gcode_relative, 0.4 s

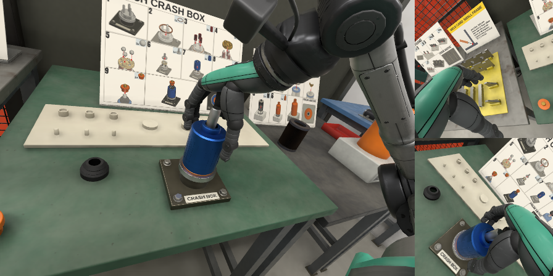R 435 -270 107, -2 -2 -100, 100 -3 -2, 75, tips 15 2 124, 24 91 125, 6 92 126, -10 40 64, -22 40 58. L 469 83 285, 0 0 -100, -100 0 0, 96, tips 15 12 123, 21 -106 124, 4 -106 125, -13 -107 122, -28 -104 102. Base. Head -42 14. Camera 255 -62 268, 56 -65 -51, -61 -74 27

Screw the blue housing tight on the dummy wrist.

T1 G91 G1 X0.4 Y0.0 Z0.2 A0.6 B0.1 C42.7 S74.2
T1 M100 (little) 0.7 -1.0 1.4
